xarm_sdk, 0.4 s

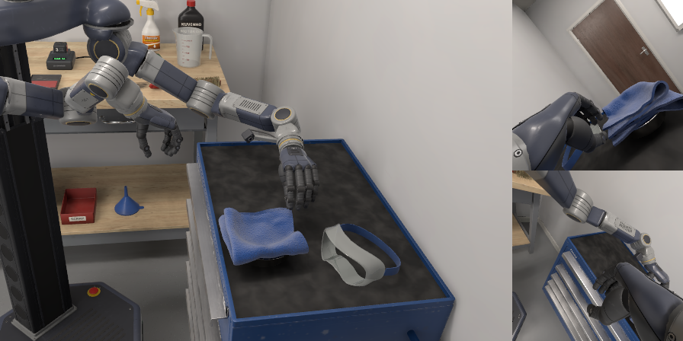R 366 82 128, 0 0 -100, 34 94 0, 29, tips 15 25 125, 21 68 125, 4 69 125, -12 69 121, -27 70 109. L 700 160 81, 40 -47 -79, -52 59 -62, 21, tips 15 -29 125, 21 -65 126, 4 -65 126, -13 -66 122, -28 -68 109. Camera 1102 -682 740, -43 73 -53, 83 55 8
right.set_servo_cartesian([366.2, 82.3, 127.7, 180.0, -0.1, 159.9])
right.set_gripper_position(253)
right.move_thumb(14.7, 24.9, 124.7)
right.move_index(21.1, 68.2, 125.1)
right.move_middle(3.7, 68.8, 125.3)
right.move_ring(-12.4, 68.6, 121.4)
right.move_little(-27.5, 70.5, 109.0)
left.set_servo_cartesian([700.3, 160.5, 81.1, -141.8, -0.3, -139.2])
left.set_gripper_position(189)
left.move_thumb(14.5, -28.9, 124.7)
left.move_index(21.2, -65.2, 125.6)
left.move_middle(4.0, -65.2, 125.8)
left.move_ring(-12.8, -65.6, 121.6)
left.move_little(-27.8, -67.7, 109.1)

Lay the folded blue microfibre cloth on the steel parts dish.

right.set_servo_cartesian([365.8, 82.2, 127.8, 180.0, -0.1, 159.9])
right.move_thumb(15.0, 24.2, 124.3)
right.move_index(21.1, 68.8, 125.0)
right.move_middle(3.6, 69.1, 125.3)
right.move_ring(-12.2, 68.8, 121.1)
right.move_little(-27.6, 70.9, 109.1)
left.set_servo_cartesian([704.8, 153.8, 68.9, -141.9, -0.3, -139.1])
left.set_gripper_position(191)
left.move_thumb(14.6, -28.5, 124.7)
left.move_index(21.1, -65.2, 125.6)
left.move_middle(4.0, -64.6, 125.0)
left.move_little(-27.8, -67.5, 109.1)
